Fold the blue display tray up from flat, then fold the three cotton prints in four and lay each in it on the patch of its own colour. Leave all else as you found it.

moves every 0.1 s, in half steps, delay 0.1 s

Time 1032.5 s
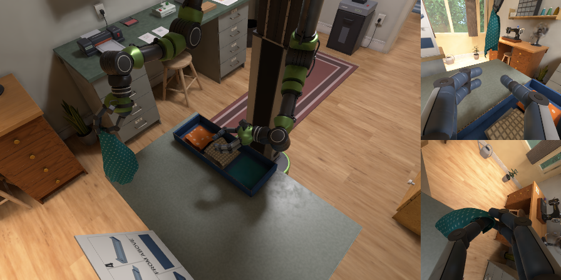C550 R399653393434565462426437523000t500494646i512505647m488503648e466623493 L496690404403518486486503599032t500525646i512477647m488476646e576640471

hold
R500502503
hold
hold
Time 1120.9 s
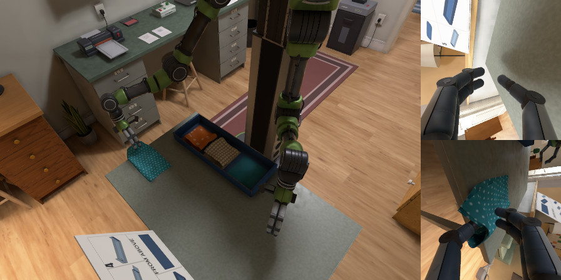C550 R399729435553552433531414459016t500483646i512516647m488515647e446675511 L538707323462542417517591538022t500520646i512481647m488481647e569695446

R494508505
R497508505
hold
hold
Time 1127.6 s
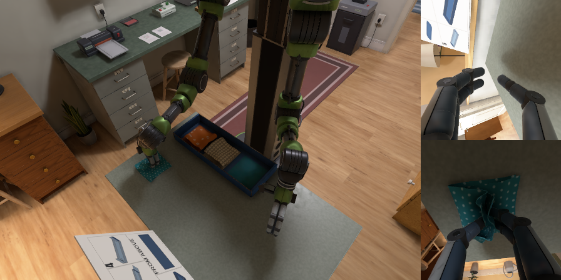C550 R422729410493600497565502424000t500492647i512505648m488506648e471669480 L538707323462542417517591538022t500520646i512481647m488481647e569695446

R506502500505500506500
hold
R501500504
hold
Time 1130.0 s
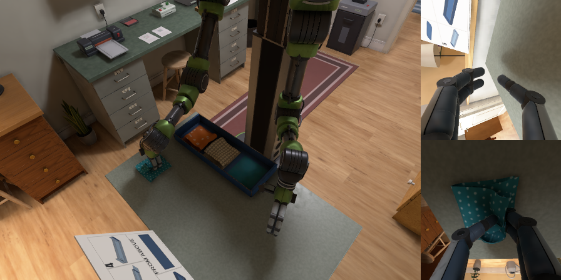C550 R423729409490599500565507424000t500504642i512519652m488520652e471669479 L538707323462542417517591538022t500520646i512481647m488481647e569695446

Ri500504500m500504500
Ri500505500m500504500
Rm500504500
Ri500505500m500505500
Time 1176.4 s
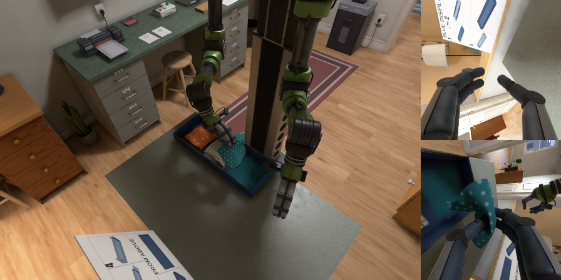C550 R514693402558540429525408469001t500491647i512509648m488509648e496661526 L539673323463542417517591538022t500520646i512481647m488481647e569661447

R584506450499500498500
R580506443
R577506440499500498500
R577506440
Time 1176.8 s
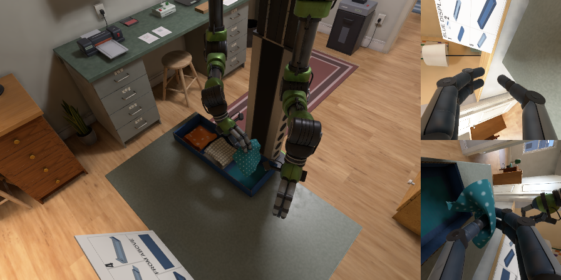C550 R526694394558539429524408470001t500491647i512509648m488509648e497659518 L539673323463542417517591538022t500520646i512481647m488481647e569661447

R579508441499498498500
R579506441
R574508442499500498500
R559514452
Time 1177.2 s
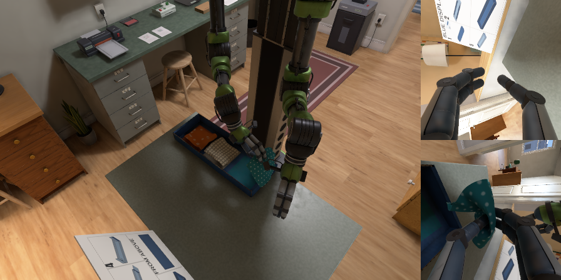C550 R538695383559538429524408470001t500491647i512509648m488509648e500656507 L539673323463542417517591538022t500520646i512481647m488481647e569661447

R542522467
R527528480
R517534486
R509536492
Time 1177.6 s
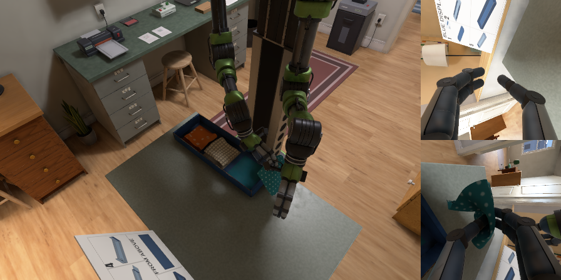C550 R546699376559538428523407471001t500491647i512509648m488509648e503654501 L539673323462542417517591538022t500520646i512481647m488481647e569661447

R504542499
R500544503
R498542504
R498530504
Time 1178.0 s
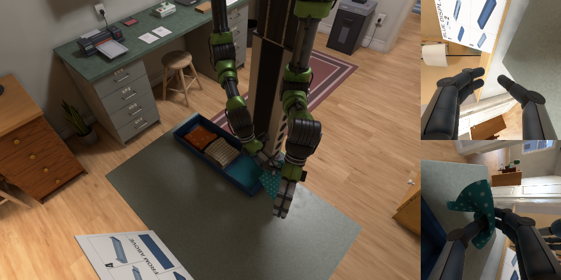C550 R547704376559538428523407471001t500491647i512509648m488509648e503653499 L539673323462542417517591538022t500520646i512481647m488481647e569661447

R497518505
hold
hold
hold
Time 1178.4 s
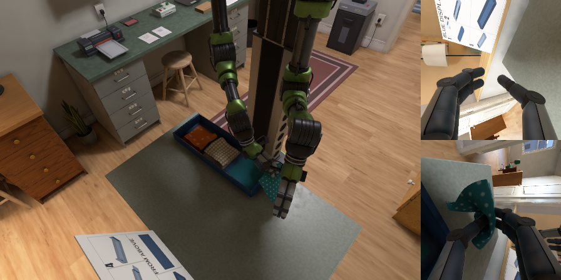C550 R547707376559538428523407471001t500491647i512509648m488509648e503652499 L539673323462542417517591538022t500520646i512481647m488481647e569661447

hold
hold
hold
R500498506
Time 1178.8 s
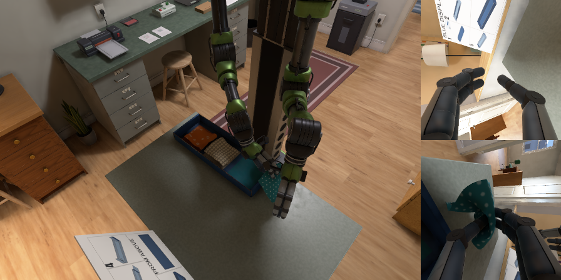C550 R547708376559538428524407470001t500491647i512509648m488509648e503652499 L539673323462542417517591538022t500520646i512481647m488481647e569661447

hold
R501498507
hold
hold
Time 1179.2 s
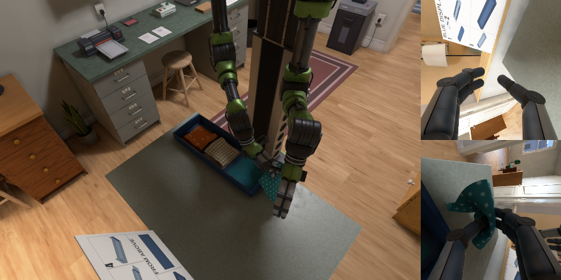C550 R547707376559538428524407470001t500491647i512509648m488509648e503653499 L539673323462542417517591538022t500520646i512481647m488481647e569661447

hold
R492502509
R485504516
R480508522
R478508524
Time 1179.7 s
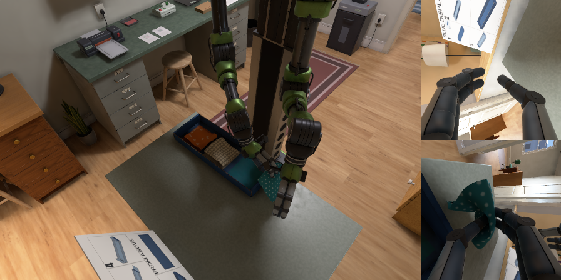C550 R545708378559538428524407470001t500491647i512509648m488509648e503653501 L539673323462542417517591538022t500520646i512481647m488481647e569661447

R478510524
R477512525
R478514524
R478514524501500502500
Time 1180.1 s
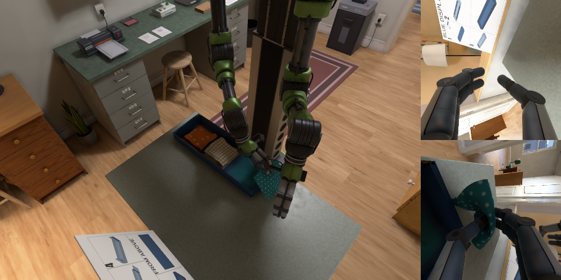C550 R542709381559538428524407470001t500491647i512509648m488509648e501655504 L539673323462542417517591538022t500520646i512481647m488481647e569661447

R478514524
R478514524
R478516524501500502500
R478516524501500502500
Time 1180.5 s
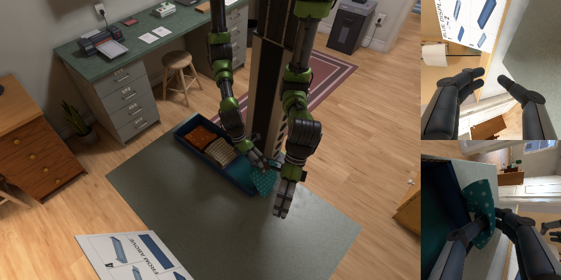C550 R539712384558539429524408470001t500491647i512509648m488509648e500656507 L539673323462542417517591538022t500520646i512481647m488481647e569661447

R480516522503500503500
R480516522503500503500
R480516522503500503500
R481518521504500502500
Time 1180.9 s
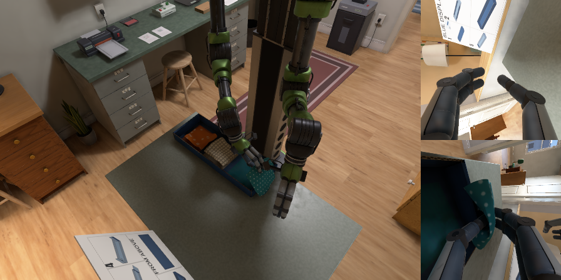C550 R536714387558541429526409468001t500491647i512509648m488509648e500657510 L539673323462542417517591538022t500520646i512481647m488481647e569661447

R486512517
R491508511501500502500
hold
hold
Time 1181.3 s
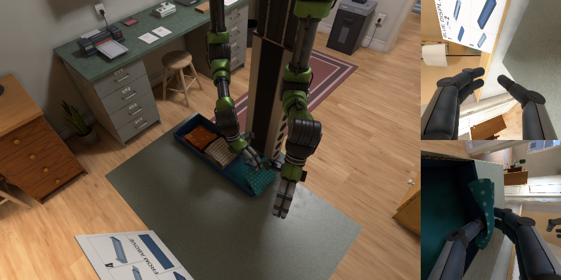C550 R534716389557542430526409467001t500491647i512509648m488509648e499657511 L539673323462542417517591538022t500520646i512481647m488481647e569661447

hold
hold
hold
R495504510503500503500
R489510515505498503500
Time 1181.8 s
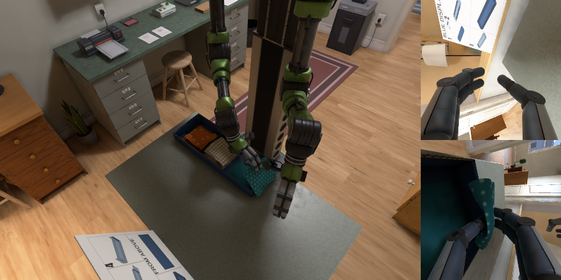C550 R534716389557542430527409467001t500491647i512509648m488509648e499657511 L539673323462542417517591538022t500520646i512481647m488481647e569661447

R484514521507498505500
R483516523507498505500
R482516526508498506500
R484516524508498506500
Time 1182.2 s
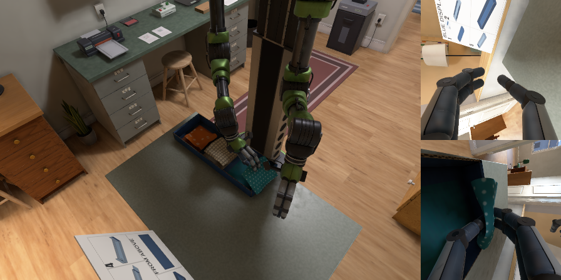C550 R531718392557547432530412464001t500491647i512509647m488509648e499658512 L539673323462542417517591538022t500520646i512481647m488481647e569661447

R482516526509498508500
R481516524511498509500
R481516524512496511500
R481514524512496511500
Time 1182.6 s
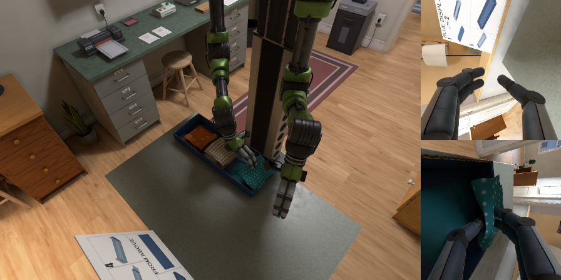C550 R529720395556552435534415460001t500491647i512509647m488509648e498658513 L539673323462542417517591538022t500520646i512481647m488481647e569661447

R481514521513496512500
R481514521514498514500
R480514520516498515500
R481514521517498514500
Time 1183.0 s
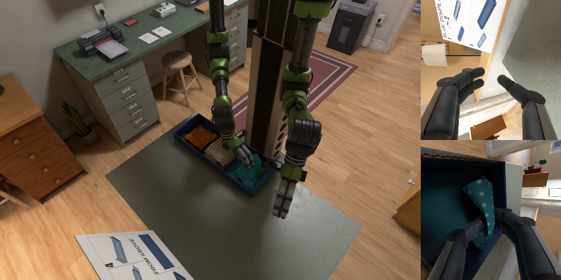C550 R526723398553561440540420455001t500491647i512509647m488509648e498658512 L539673323462542417517591538022t500520646i512481647m488481647e569661447

R483514520517498514500
R484514519519498516500
R486514514517498517500
R488514513518500519500
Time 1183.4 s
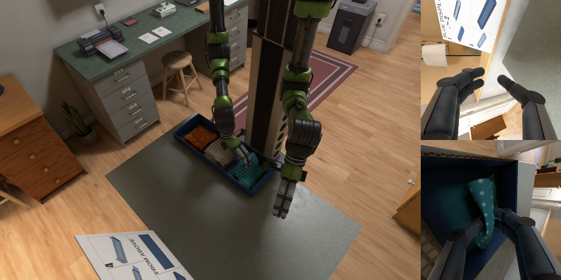C550 R523725401548570447547429448001t500490647i512509647m488509648e499657510 L539673323462542417517591538022t500520646i512481647m488481647e569661447

R489516512518500519500
R492514509519500516500
R495510507513500512500
hold
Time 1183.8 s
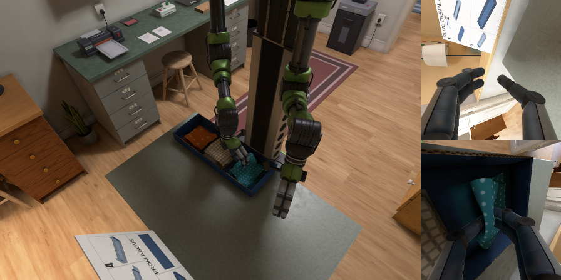C550 R522728402541579455553439441001t500490647i512508647m488509648e500655506 L539673323462542417517591538022t500520646i512481647m488481647e569661447

hold
hold
hold
R500500503504500502500t500511495i500493497m500492496
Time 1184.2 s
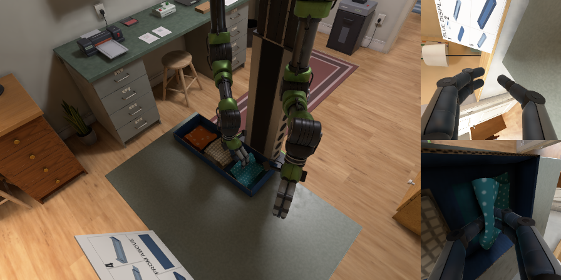C550 R522728403539581457554441440001t500490647i512508647m488509648e500655505 L539673323462542417517591538022t500520646i512481647m488481647e569661447

R503500500508500506500t500501497i500501499m500501498
R504500499512500511500t500490498i500511499m500511498
R506500498513500512500t500486499i500514500m500514500
R506498498514500514500t500486500i500513500m500513500
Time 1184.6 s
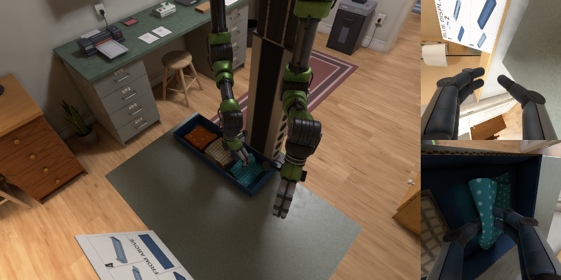C550 R522728402535586462557448436021t500480646i512518647m488519647e501654501 L539673323462542417517591538022t500520646i512481647m488481647e569661447

R504498499513500512500t500493500i500507500m500507500
R503498500
hold
hold
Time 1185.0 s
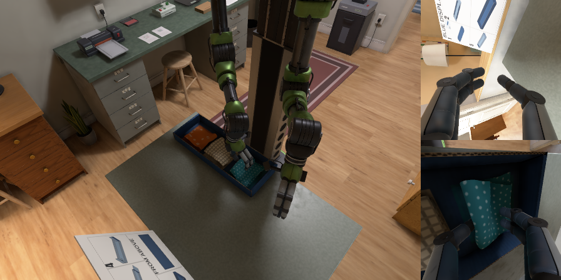C550 R523728401531589466559454434030t500476646i512523646m488523646e503652497 L539673323462542417517591538022t500520646i512481647m488481647e569661447

R497500505501500502500
R494500508
R490498513
R486496517
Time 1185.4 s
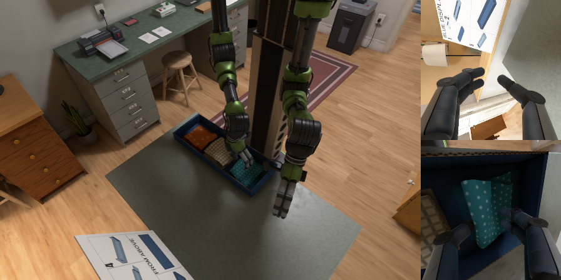C550 R522728402530589467560455434030t500476646i512523646m488523646e503652497 L539673323462542417517591538022t500520646i512481647m488481647e569661447

R484494519
R484492519
R484488519
R486482517
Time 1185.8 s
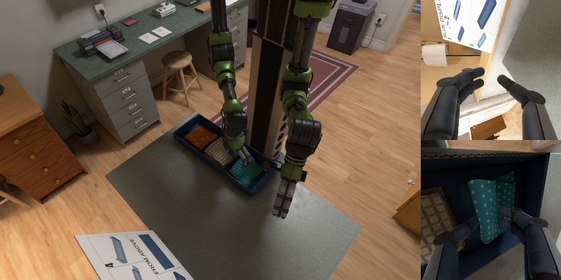C550 R520727405531589467560455434030t500476646i512523646m488523646e502653500 L539673323462542417517591538022t500520646i512481647m488481647e569661447

R486472514
R490460513
R493448511
R494436508
